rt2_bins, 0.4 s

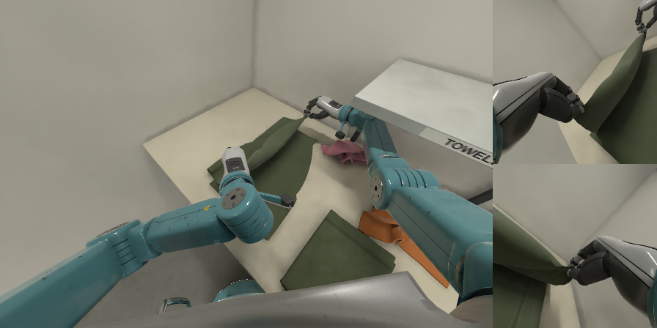R 705 -346 113, 53 31 -79, 68 40 62, 0, tips 15 45 122, 21 56 126, 3 51 124. L 424 -20 171, 42 5 -91, -90 -10 -42, 0, tips 16 -41 123, 21 -52 125, 7 -50 124. Base. Head -8 52. Camera 142 -11 556, 61 -8 -79, -14 -99 0

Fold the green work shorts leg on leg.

0 142 137 128 128 128 128 255 128 128 128 128 128 128 128 128 128 128 128 128 128 128 128 255 128 128 128 128 128 128 128 128 128 114 118 128 128 128
